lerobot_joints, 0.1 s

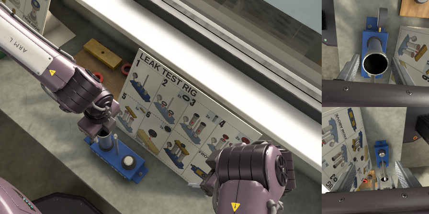R joints -4 133 17 107 -67 60 44, 421 -301 334, 1 34 -94, -100 3 0, 75. L joints 122 12 -111 110 -67 23 98, 396 -5 156, 2 0 -100, 100 0 2, 60. Torso joints 697. Base. Camera 196 -275 970, 40 21 -89, 61 -79 10
{"right_j1.pos": -4.1, "right_j2.pos": 133.0, "right_j3.pos": 17.5, "right_j4.pos": 107.0, "right_j5.pos": -66.5, "right_j6.pos": 60.0, "right_j7.pos": 44.4, "right_grip.pos": 68, "left_j1.pos": 122.1, "left_j2.pos": 11.8, "left_j3.pos": -110.7, "left_j4.pos": 110.2, "left_j5.pos": -66.5, "left_j6.pos": 23.4, "left_j7.pos": 98.0, "left_grip.pos": 54, "t1.pos": 697.0, "forward.pos": 0.0, "left.pos": 0.0, "turn_left.pos": 0.0}

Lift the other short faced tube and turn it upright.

{"right_j1.pos": -4.0, "right_j2.pos": 133.0, "right_j3.pos": 17.5, "right_j4.pos": 106.9, "right_j5.pos": -66.6, "right_j6.pos": 60.1, "right_j7.pos": 44.3, "right_grip.pos": 68, "left_j1.pos": 125.5, "left_j2.pos": 12.6, "left_j3.pos": -109.3, "left_j4.pos": 109.8, "left_j5.pos": -67.9, "left_j6.pos": 27.5, "left_j7.pos": 97.1, "left_grip.pos": 54, "t1.pos": 696.5, "forward.pos": 0.0, "left.pos": -0.1, "turn_left.pos": 0.0}
